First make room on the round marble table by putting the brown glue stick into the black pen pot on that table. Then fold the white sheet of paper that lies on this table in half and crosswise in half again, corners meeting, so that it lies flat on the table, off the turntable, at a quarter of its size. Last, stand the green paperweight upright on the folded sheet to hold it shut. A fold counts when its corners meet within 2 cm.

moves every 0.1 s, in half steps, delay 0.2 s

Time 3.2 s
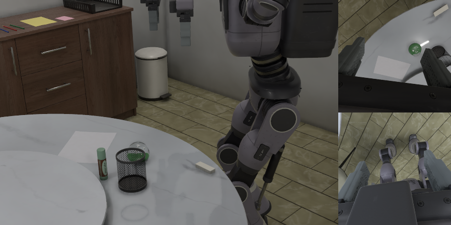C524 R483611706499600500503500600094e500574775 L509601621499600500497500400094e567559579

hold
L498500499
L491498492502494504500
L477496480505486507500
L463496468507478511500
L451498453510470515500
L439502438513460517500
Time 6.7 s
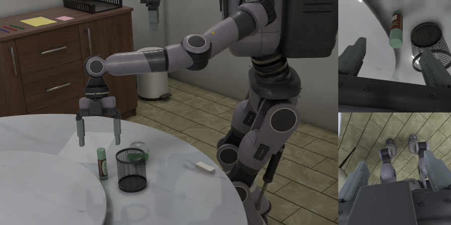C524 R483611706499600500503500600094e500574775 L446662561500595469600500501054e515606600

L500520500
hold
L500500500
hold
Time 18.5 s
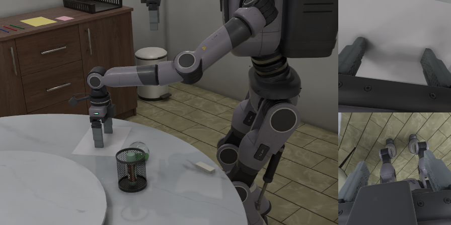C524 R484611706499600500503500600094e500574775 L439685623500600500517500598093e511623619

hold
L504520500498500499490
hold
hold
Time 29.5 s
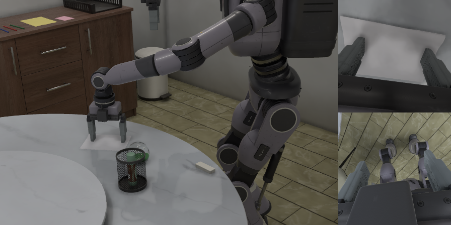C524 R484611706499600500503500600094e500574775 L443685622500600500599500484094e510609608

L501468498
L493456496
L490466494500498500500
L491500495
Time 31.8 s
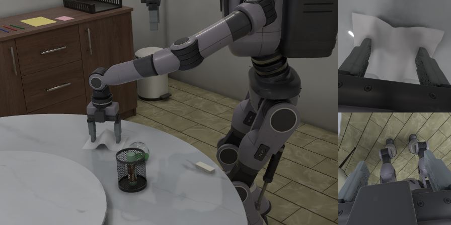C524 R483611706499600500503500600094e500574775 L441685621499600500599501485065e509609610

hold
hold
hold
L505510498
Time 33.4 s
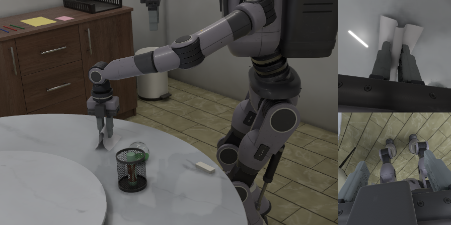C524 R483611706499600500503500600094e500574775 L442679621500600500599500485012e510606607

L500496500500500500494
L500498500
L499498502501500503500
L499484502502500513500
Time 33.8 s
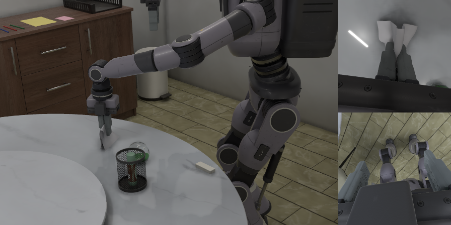C524 R483611706499600500503500600094e500574775 L442678621500600500599500485007e510606606

L501470503504500525500
L496468502506500533500
L491476504507500536500
L486486504507500536500
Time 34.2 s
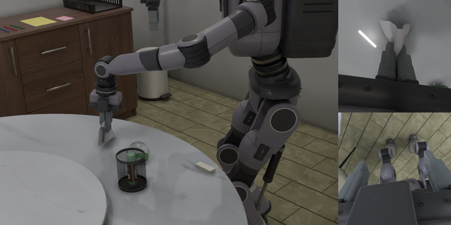C524 R483611706499600500503500600094e500574775 L441672621481598503597520485007e517604597

L484492505506500538500
L484494505506500538500
L482494504506500538500
L480496503507500536500
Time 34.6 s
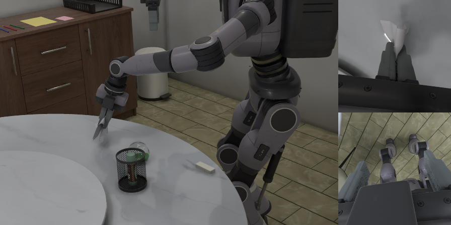C524 R483611706499600500503500600094e500574775 L438671622457590506589543486007e525604590

L480498503509500537500
L480498503508500539500
L482498504506500538500
L484496505505500535500
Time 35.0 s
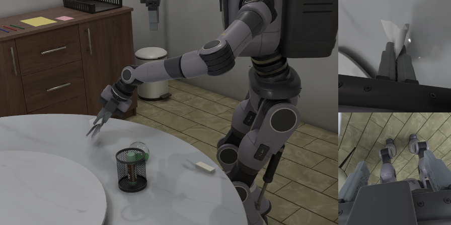C524 R483611706499600500503500600094e500574775 L433670622431572510571569489007e532606587

L485496503505500532500
L490496501503500520500
hold
L498498499501500503500
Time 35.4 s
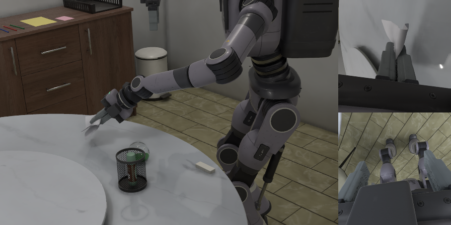C524 R483611706499600500503500600094e500574775 L431669623420559512558581491007e536612586

hold
hold
L500500500
L502502501
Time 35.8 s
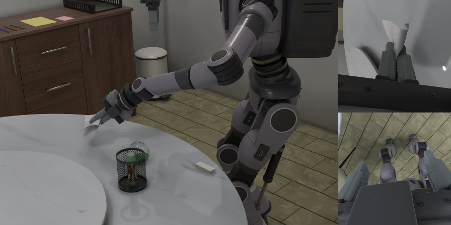C524 R483611706499600500503500600094e500574775 L431669623419558512557582491007e536612586

L510514499
L521526496
L530534496
L534538496e530524496
L533532494e533528498
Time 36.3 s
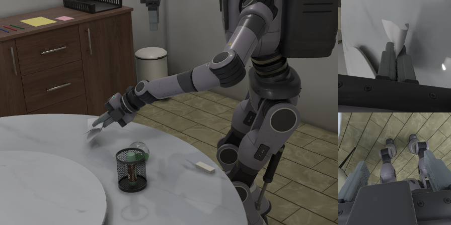C524 R483611706499600500503500600094e500574775 L435674623419558512557582491007e539614586

L532524493501500498500e533526498
L525514496499500497500e527514497
L518504496499500497540e516506495
L504490498500500500540e509500496
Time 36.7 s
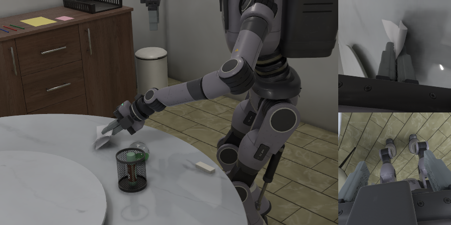C524 R483611706499600500503500600094e500574775 L441679622420559513558581491007e545619585

L493482501500500500540e503500499
L492484502500500500540e499500502
L499492502499500497540e501498498
L520494497499500493524e507482488
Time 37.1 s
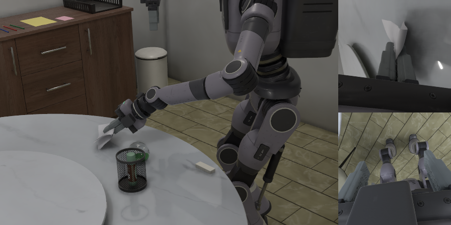C524 R483611706499600500503500600094e500574775 L441676622420559512558581491036e546619585

L541488493498500487500
L559480490496500479500
L564476488497498473500
L548470488499482465500
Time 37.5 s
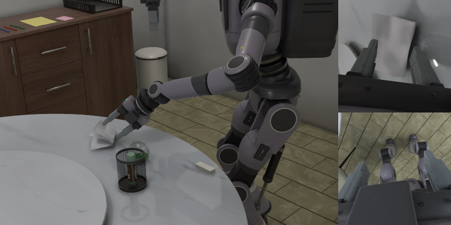C524 R483611706499600500503500600094e500574775 L449674620426566511565575490060e549613581

L528466491500464459500
L510462494501452454500
L500464496502448453506
L490470497508442461500
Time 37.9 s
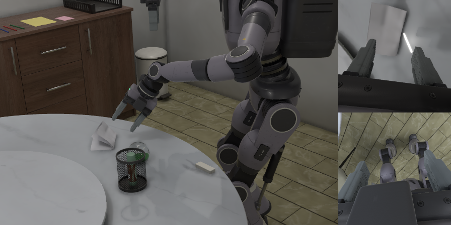C524 R483611706499600500503500600094e500574775 L456666618451587495586550512060e545609581

L487480499516434472500
L482490499519430479500
L478494499518430480500
L474496501517430482500
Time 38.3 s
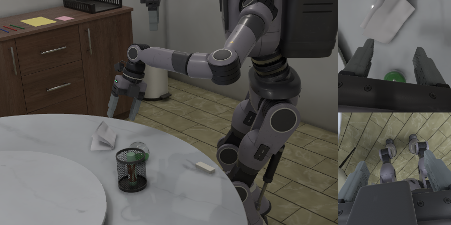C524 R483611706499600500503500600094e500574775 L453662618474596489577527557066e532613589

L473496503517430482500
L473496503519432483500
L475496504519434483500
L479498504515444486500
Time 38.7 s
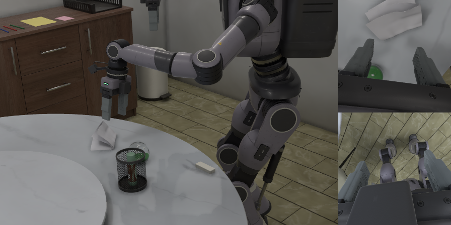C524 R483611706499600500503500600094e500574775 L448661618490599493546511588066e521615598

L482498504510458490500
L490498501506476494500
hold
hold
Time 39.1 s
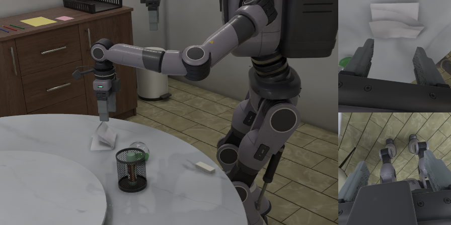C524 R483611706499600500503500600094e500574775 L445661619500600500516500599066e515614604

L513518498499494502500
L526540499497486501500
L532558500498480499500
L530566501500478500500
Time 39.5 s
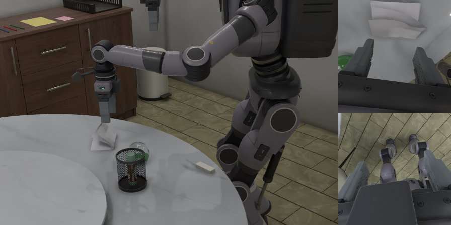C524 R483611706499600500503500600094e500574775 L447665619500600500510500599066e518616602

L512568500500486500500
L491562500
L481550501
L483536502
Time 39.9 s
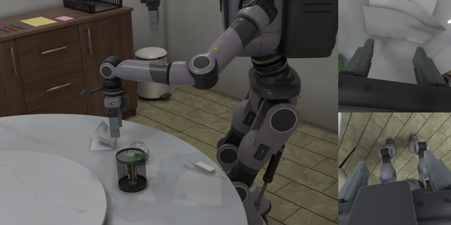C524 R483611706499600500503500600094e500574775 L450678619500600500500500600066e520621603

L488528500
L494524499
L500522500
L503516499498500499500
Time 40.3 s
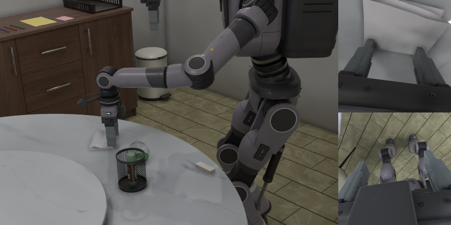C524 R483611706499600500503500600094e500574775 L447684619500600500500500600066e518622607

hold
hold
hold
L503484499
L503454499
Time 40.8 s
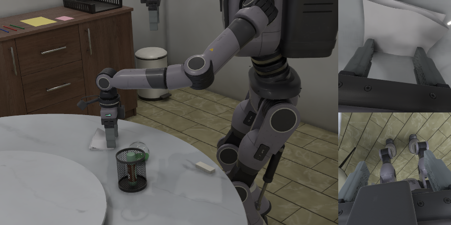C524 R483611706499600500503500600094e500574775 L447685619499600500500500600066e518623607

L501424498
L504408493500500500528
L521422471
L540446442
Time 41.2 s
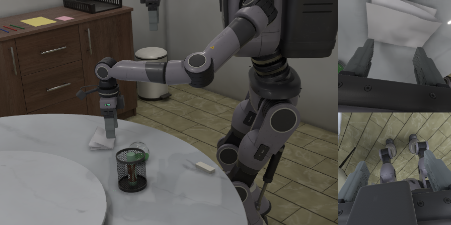C524 R483611706499600500503500600094e500574775 L448668618499600500500500600066e518618603

L555468423
L560480419
L560486419
L556488421
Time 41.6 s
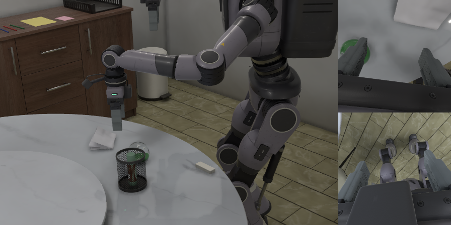C524 R483611706499600500503500600094e500574775 L460662602499600500500500600094e529613591

L546492434
L535494451
L517496475
L505498491
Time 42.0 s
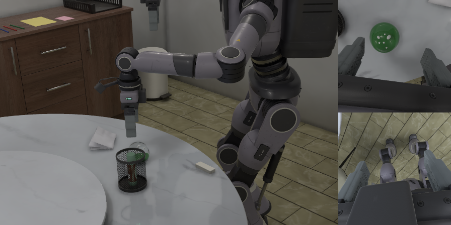C524 R483611706499600500503500600094e500574775 L468660590500600500500500600094e540608583

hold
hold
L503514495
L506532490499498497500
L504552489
